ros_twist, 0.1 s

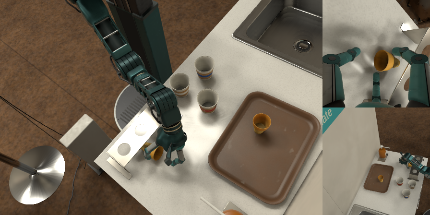R 324 534 952, 37 -22 -90, -3 -97 22, 84, tips 0 -50 153, 44 25 152, -43 25 152. Camera 467 841 1830, -28 -42 -86, -63 76 -17

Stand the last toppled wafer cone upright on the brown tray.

twist: {linear: {x: 0.017, y: -0.012, z: -0.036}, angular: {x: 0.08, y: -0.03, z: 0.01}}
gripper: {position: 0.085}
thumb: {thumb_x: 0.000, thumb_y: 0.000, thumb_z: 0.000}
index: {index_x: 0.000, index_y: 0.000, index_z: 0.000}
middle: {middle_x: 0.000, middle_y: 0.000, middle_z: 0.000}
